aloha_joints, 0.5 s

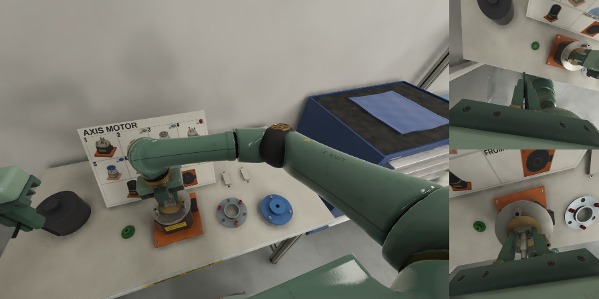R joints 74 1 -88 80 104 -107 114, 420 56 133, 0 0 -100, -2 -100 0, 32. L joints 123 65 -112 131 133 -103 95, 345 268 311, 1 0 -100, 0 -100 0, 4. Torso joints 410. Base. Camera 120 -24 628, 66 -21 -72, -31 -95 0
[2.143, 1.128, -1.959, 2.285, 2.327, -1.792, 1.664, 0.04, 1.283, 0.025, -1.539, 1.403, 1.807, -1.863, 1.994, 0.29, 0.410, 0.000, 0.000, 0.000]

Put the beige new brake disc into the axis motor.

[2.143, 1.129, -1.959, 2.285, 2.328, -1.793, 1.664, 0.00, 1.282, 0.026, -1.539, 1.404, 1.803, -1.861, 1.993, 0.43, 0.410, 0.000, 0.000, 0.000]
